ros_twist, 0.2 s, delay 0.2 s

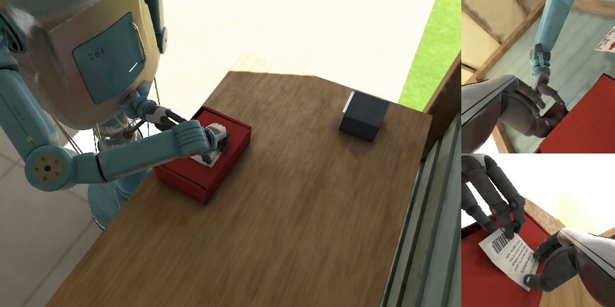R 467 -1 875, 0 2 -100, -9 100 2, 36, tips 15 22 124, 21 72 125, 4 72 125. L 382 -11 895, 91 9 -41, -42 10 -90, 19, tips 16 -27 124, 21 -61 125, 4 -61 125. Base. Camera 847 -445 1689, -34 47 -81, 81 58 0

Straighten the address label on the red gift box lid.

right_twist: {linear: {x: 0.000, y: 0.000, z: 0.000}, angular: {x: 0.00, y: 0.00, z: 0.00}}
right_gripper: {position: 0.038}
right_thumb: {thumb_x: 0.000, thumb_y: 0.000, thumb_z: 0.000}
right_index: {index_x: 0.000, index_y: 0.000, index_z: 0.000}
right_middle: {middle_x: 0.000, middle_y: 0.000, middle_z: 0.000}
left_twist: {linear: {x: -0.022, y: 0.069, z: 0.005}, angular: {x: 0.00, y: 0.08, z: -0.12}}
left_gripper: {position: 0.017}
left_thumb: {thumb_x: -0.001, thumb_y: -0.005, thumb_z: 0.000}
left_index: {index_x: 0.000, index_y: 0.000, index_z: 0.000}
left_middle: {middle_x: 0.000, middle_y: 0.000, middle_z: 0.000}
cmd_vel: {linear: {x: 0.000, y: 0.000}, angular: {z: 0.00}}
